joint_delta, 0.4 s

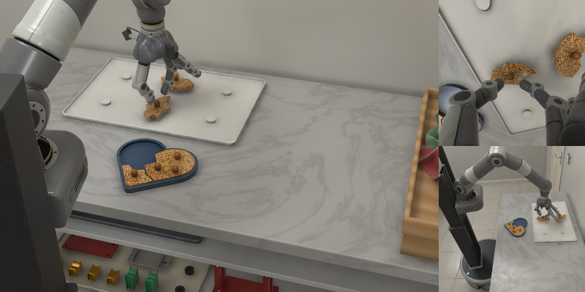R joints 30 48 23 94 -38 50 25, 631 -136 930, 0 1 -100, 84 -55 0, 29, tips 0 -27 176, 30 124 157, 0 25 178, -30 122 159. Torso joints 852. Base. Camera -932 -507 1920, 80 11 -59, 12 -99 -2

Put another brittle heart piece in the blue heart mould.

R491521490497499476515501t500500500i500500500m500500500r500503497 B500500500
